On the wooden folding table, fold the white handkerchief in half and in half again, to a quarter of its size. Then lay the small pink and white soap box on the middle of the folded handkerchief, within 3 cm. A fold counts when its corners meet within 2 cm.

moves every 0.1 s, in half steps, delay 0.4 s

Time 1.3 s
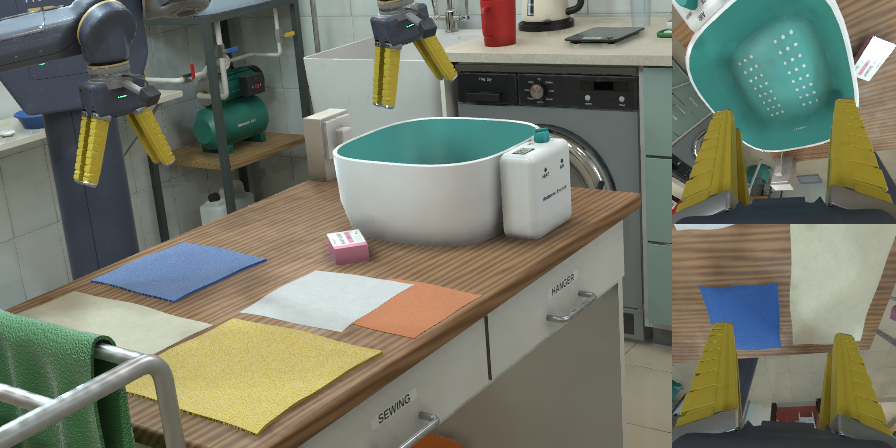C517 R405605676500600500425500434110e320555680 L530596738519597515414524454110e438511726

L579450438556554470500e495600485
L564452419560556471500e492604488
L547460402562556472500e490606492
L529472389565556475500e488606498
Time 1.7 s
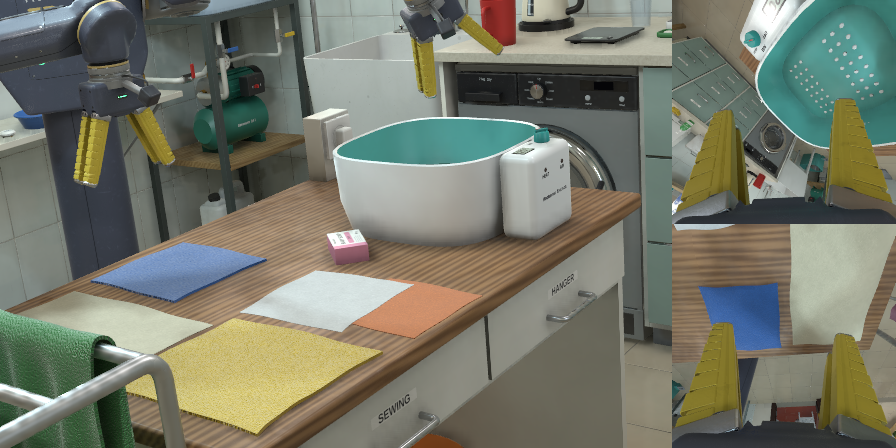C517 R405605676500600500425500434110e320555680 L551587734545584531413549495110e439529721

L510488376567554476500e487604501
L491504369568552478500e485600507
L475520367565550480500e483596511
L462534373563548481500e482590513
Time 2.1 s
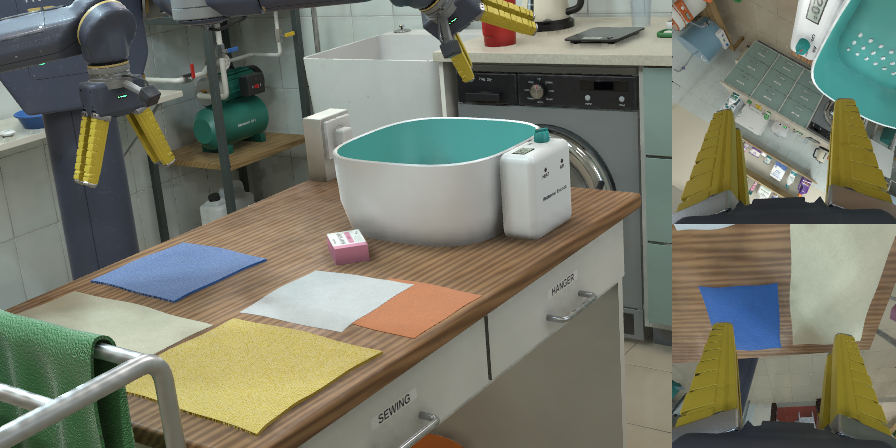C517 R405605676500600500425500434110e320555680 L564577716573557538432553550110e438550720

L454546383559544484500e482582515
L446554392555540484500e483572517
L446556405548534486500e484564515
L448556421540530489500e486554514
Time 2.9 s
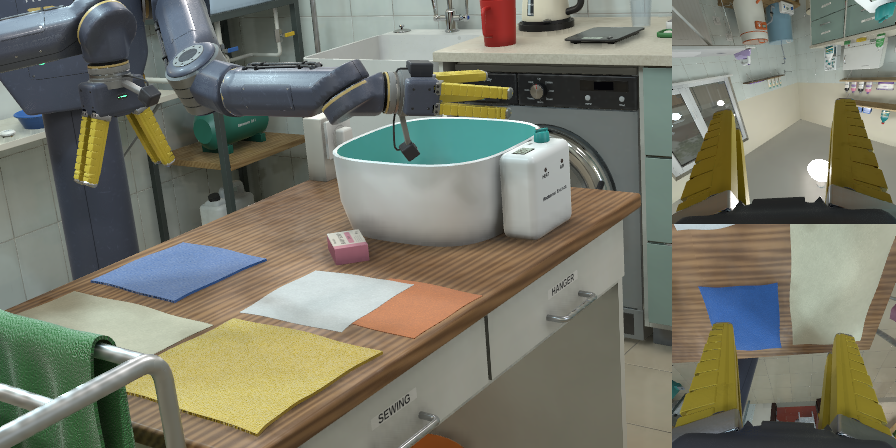C517 R405605676500600500425500434110e320555680 L550590667599511510491490599110e433582725

hold
hold
hold
hold
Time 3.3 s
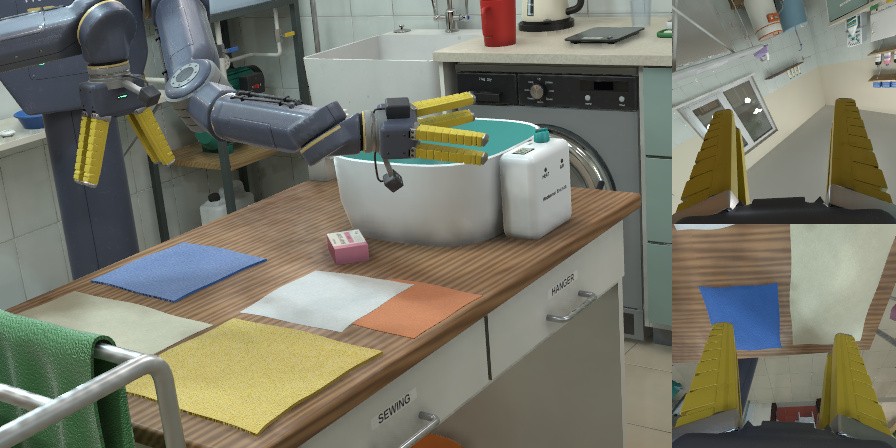C517 R405605676500600500425500434110e320555680 L543598659600506501501475597110e432587727

L503496497503502499500
L510486491503506497500
L516476485504508495500e516502504
L519466477507512492500e524502505
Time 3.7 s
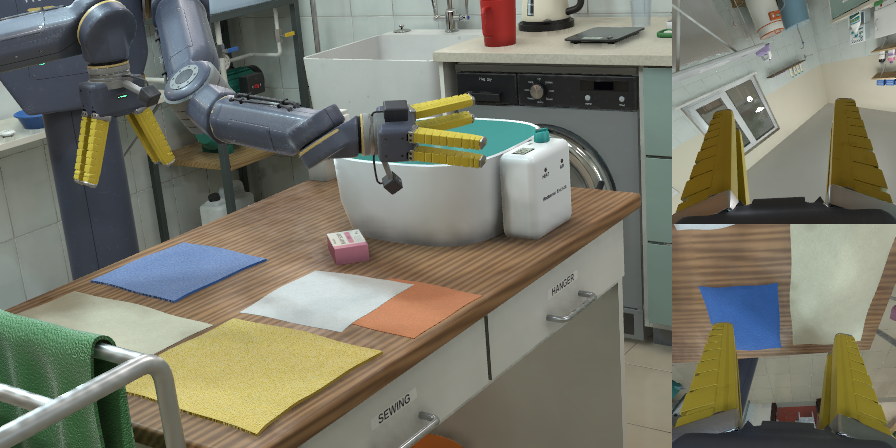C517 R405605676500600500425500434110e320555680 L543597659600506501501475597110e432587727

L522460470511516489500e526502505
L524452464513520488500e530500507
L524446458516524485500e531502507
L524440453518526481500e537502510
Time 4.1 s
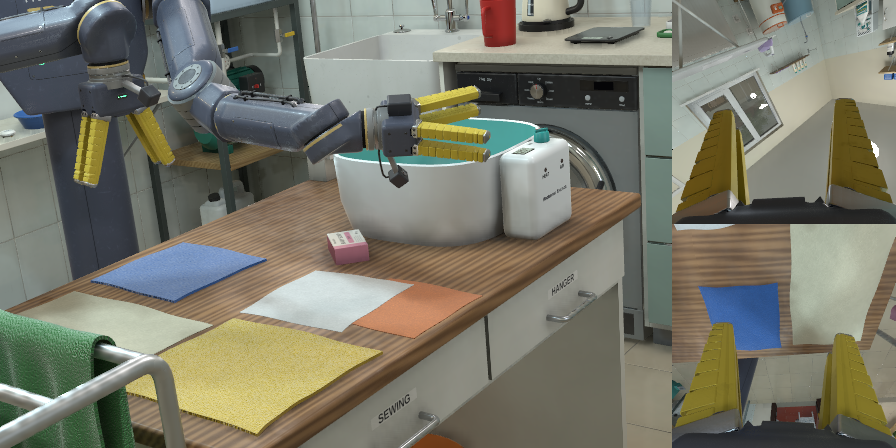C517 R405605676500600500425500434110e320555680 L546593656600502495505472596110e435587727

L518436447521530478500e541502511
L513436443524532475500e544502514
L505438440528534472500e548502516
L498442437531536469500e549502518
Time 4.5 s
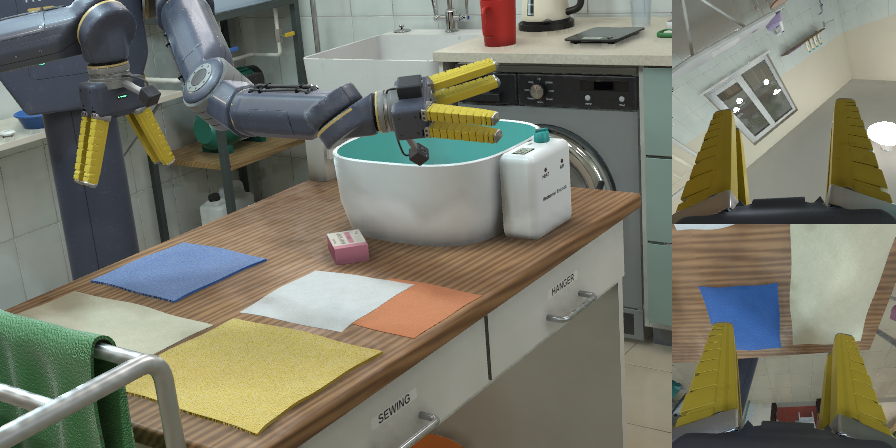C517 R405605676500600500425500434110e320555680 L551581647598493479516460590110e442586729

L490450436534538466500e552502521
L481462435535538464500e553502524
L472478438537538463500e555502525
L464492442541538460500e553504529
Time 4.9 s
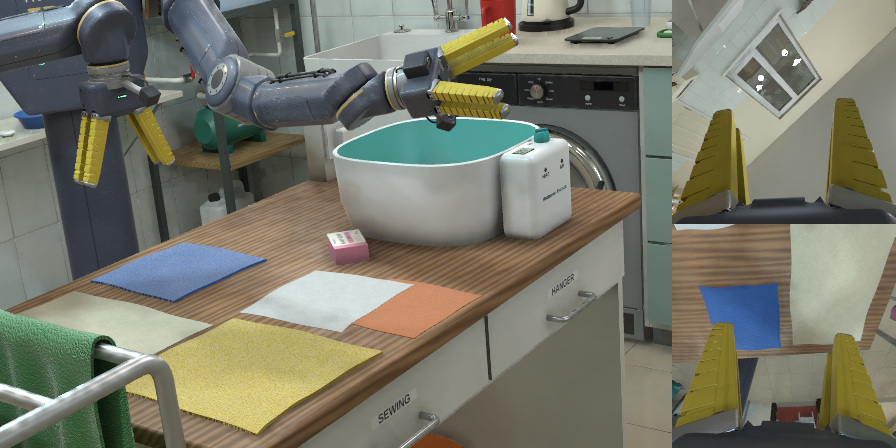C517 R405605676500600500425500434110e320555680 L553568635587481455525439575110e452586732

L458508448541540458500e555502529
L457524456541540460500
L456538464540538462500
L455550472539538463500
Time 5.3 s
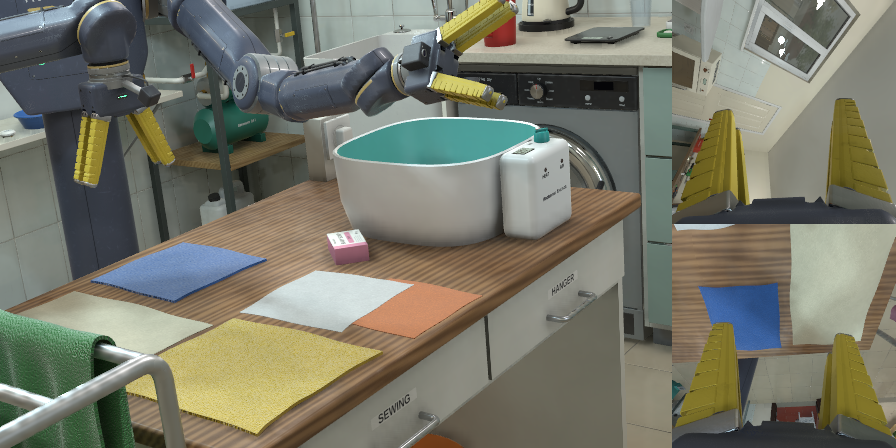C517 R405605676500600500425500434110e320555680 L548562622566477429522415548110e463586736

L458560482539536465500
L462566492536534466500e540494525
L470572501533532470500e541490526
L479572511531530475500e538488525
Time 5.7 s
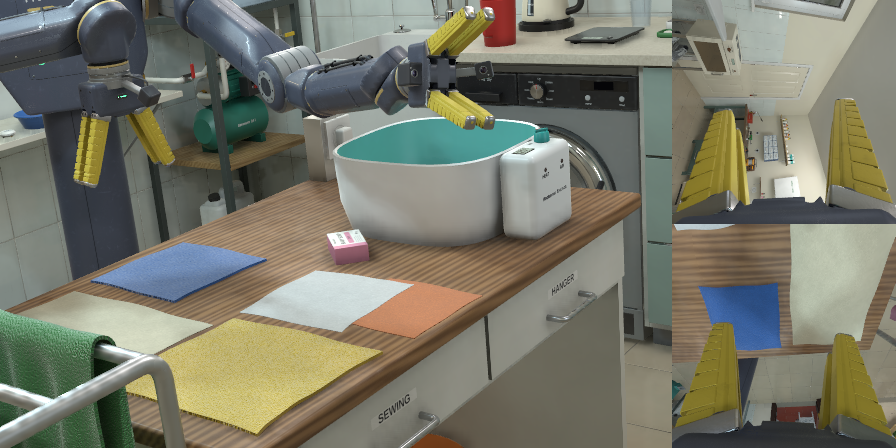C517 R405605676500600500425500434110e320555680 L539570614539486409504402517110e473585743

L483570517530528477500e532490523
L488566521527524480500e529490519
L495564526523522483500e527490519
L498558527521520484500e523490517
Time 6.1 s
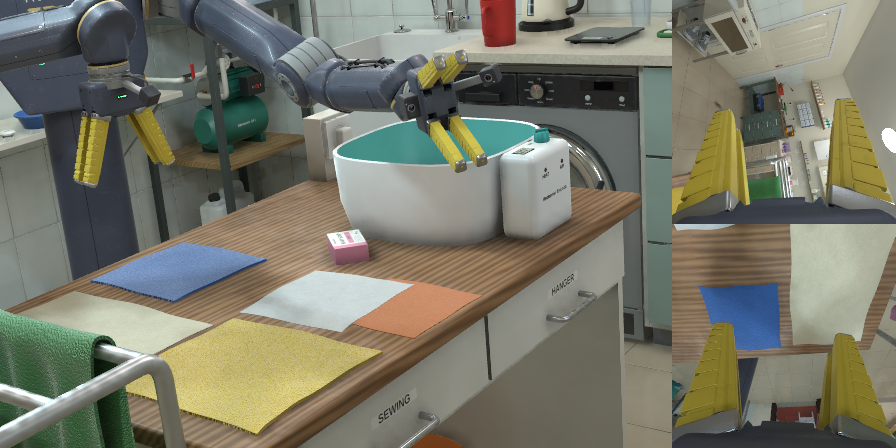C517 R405605676500600500425500434110e320555680 L532584613517503401483402494110e481584748

L500548528518516487500e520492514
L502542524516514491500e515494512
L503534520514510492500e512494509
L503524516509508493500e509494505
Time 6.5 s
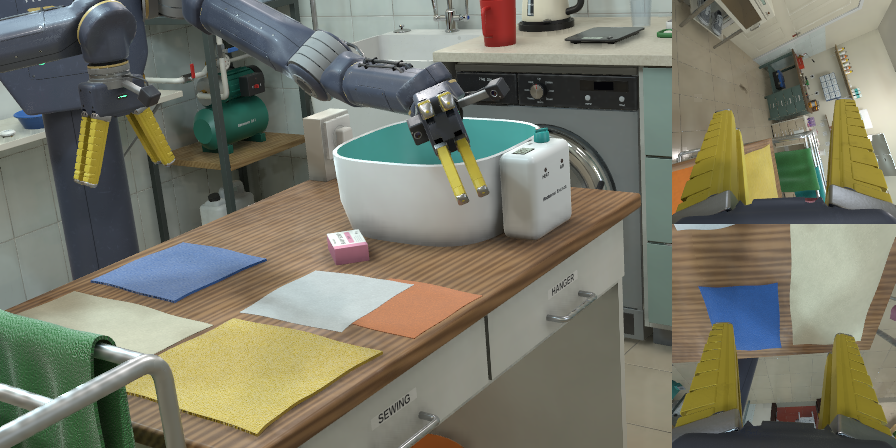C517 R405605676500600500425500434110e320555680 L531598619503519402468407481110e486582752

L502514511
L500506504503502499500
hold
hold
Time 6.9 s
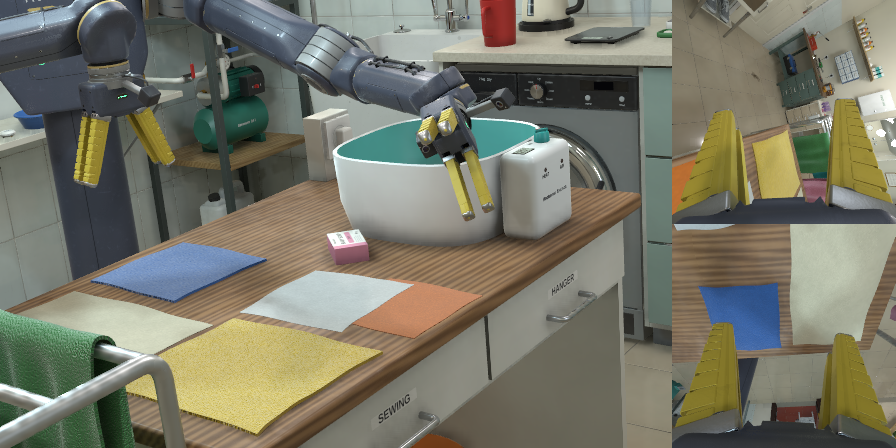C517 R405605676500600500425500434110e320555680 L531605623497528404461411476110e489581754

hold
hold
L496498499500502500500
L486494497501506496500
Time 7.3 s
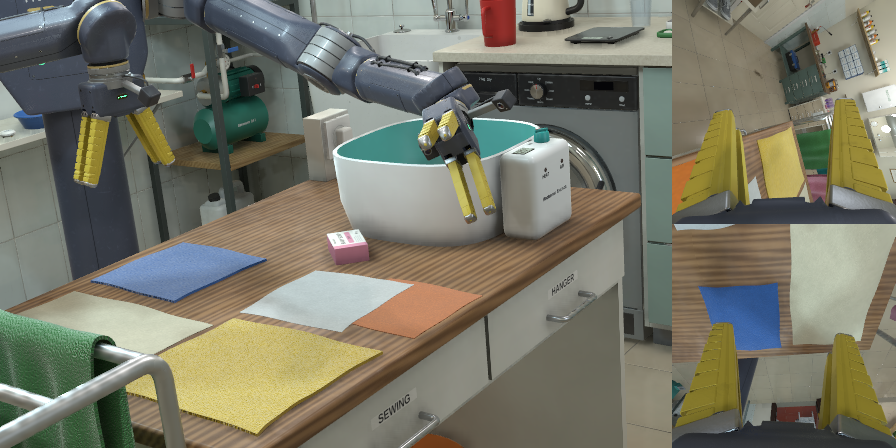C517 R405605676500600500425500434110e320555680 L531606624496529404460412475110e489581754

L469490493504512491500
L447484487506520485500
L425480485508530479500e500476489
L407478486512538473500e504468491
L397484496517542466500e502466488
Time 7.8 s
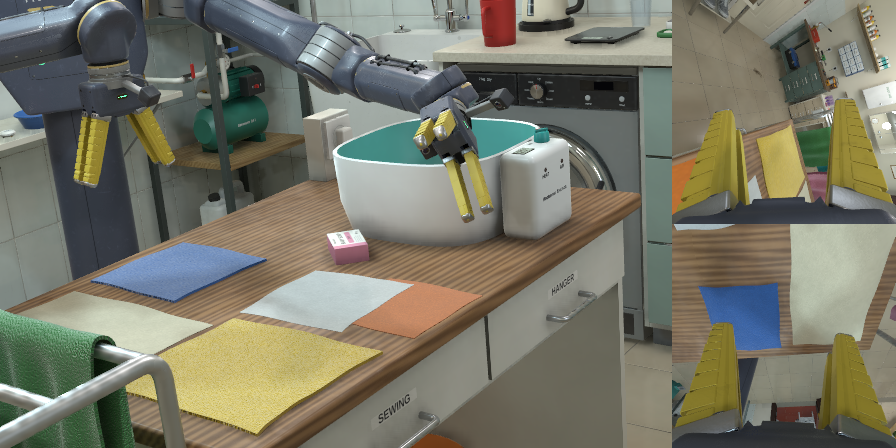C517 R405605676500600500425500434110e320555680 L528605623493530405456414476110e489581754

L385492504518548462500e499464487
L383502516522554459500e499460485
L386514530526558454500e497456484
L396524544529558451500e497456484
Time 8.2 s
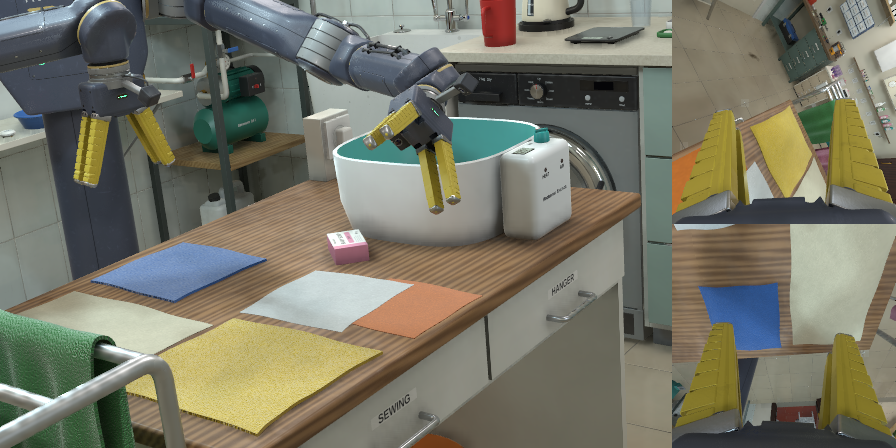C517 R405605676500600500425500434110e320555680 L509601620477541412435426483110e490575752

L412534559532558450500e497454486
L433540571533556451500e499454487
L453544579535554451500e498454489
L473542584536550454500e496456488
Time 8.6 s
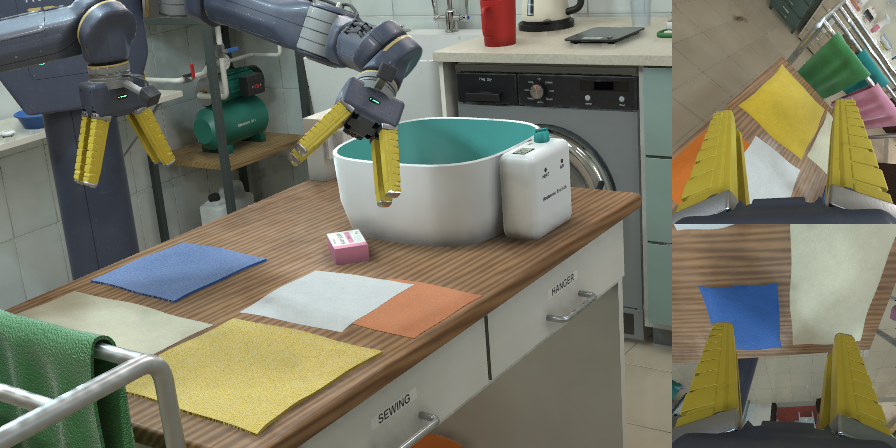C517 R405605676500600500425500434110e320555680 L485603626463565434412453503110e490567749

L492538585536546456500e495460490
L506532581534542459500e496464492
L515526574532536465500e496468492
L519518563528528470500e496472494
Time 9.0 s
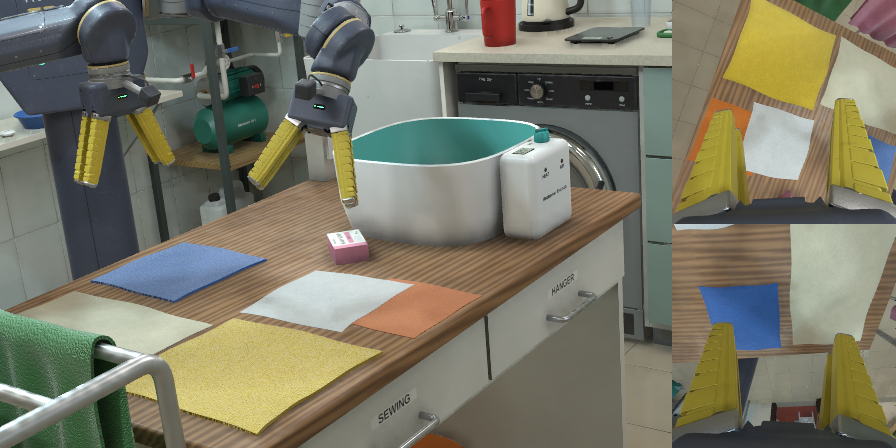C517 R405605676500600500425500434110e320555680 L474612641472589466407483531110e490558748

L520512550522522476500e496478494
L516508536517516483500e497484497
L513504522511510489500
L505502510
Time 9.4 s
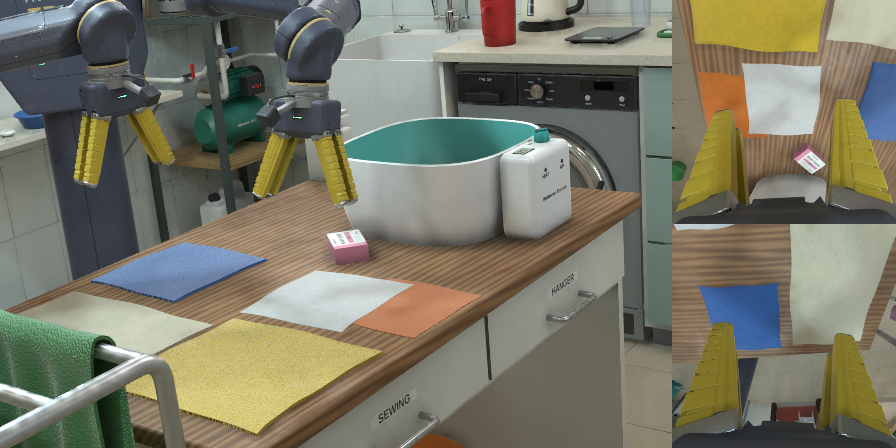C517 R405605676500600500425500434110e320555680 L477618657491599491415497553110e491551747

L501502503503502499500
hold
hold
R479496494 L497528503500500500488
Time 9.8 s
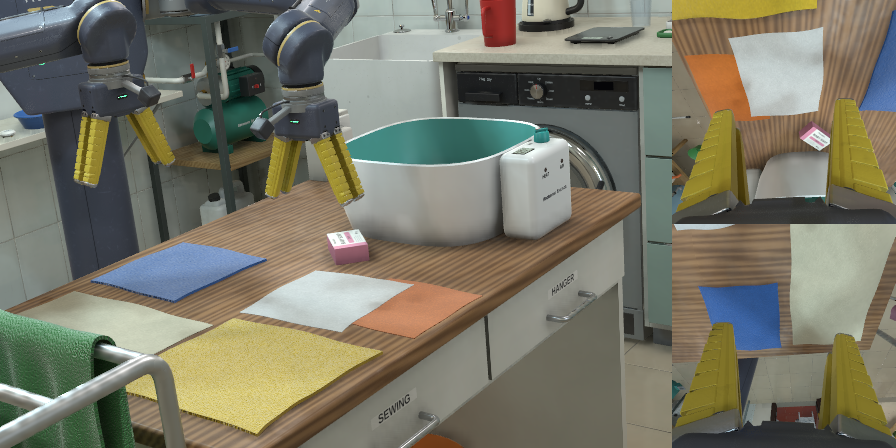C517 R405605676500600500425500434110e320555680 L479619662500600499420500559110e491549747

R454494487 L492556504500500500472
R434492482 L488576504
R430490482 L488580504500500500460
R430488482e432498498 L490584505500500500460
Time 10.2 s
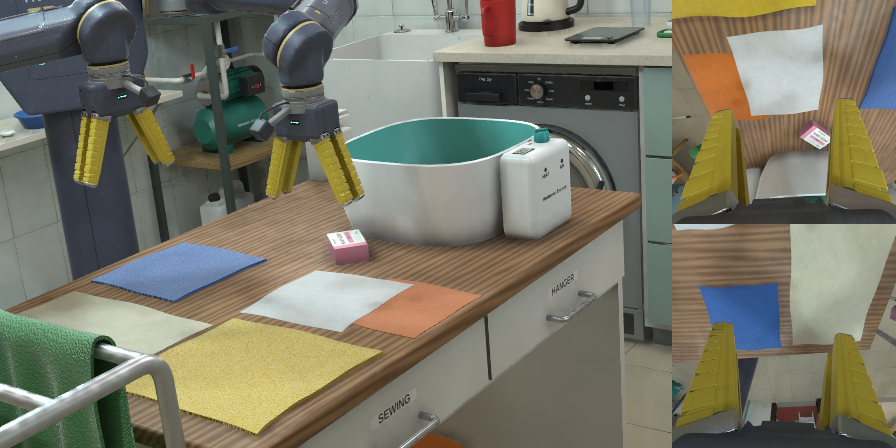C517 R404605676500600500425500434110e318554679 L479621662500600500420500560110e490550747

R429488480e434500501 L490584505500500500460
R429490480e433496503 L490576503498500499466
R430490480e435494503 L492564504
R440492484e445496505 L496548500
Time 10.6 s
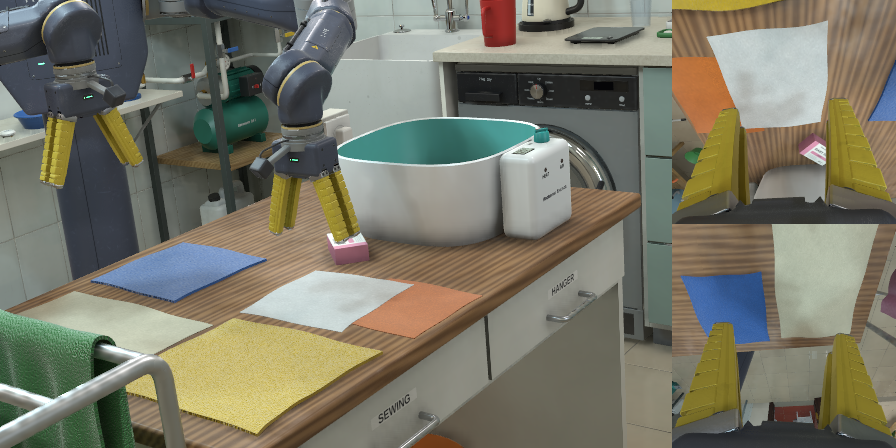C517 R390603672500600500425500434110e304553678 L476638663500600500420499560089e488561746

R452492486 L499538502
R472496494 L500532500
R490498498 L502530501
L500518500
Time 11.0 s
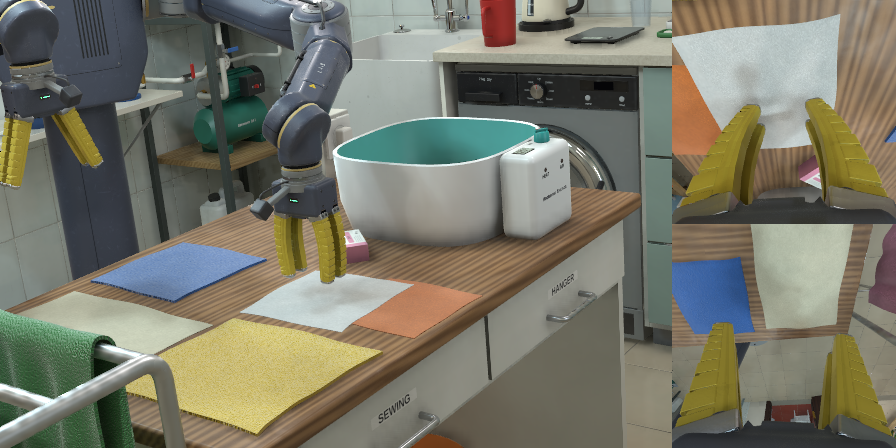C517 R375601668500600500425500434110e290553679 L475652664500600500420500560055e486569746

hold
hold
L487504501
L476504502
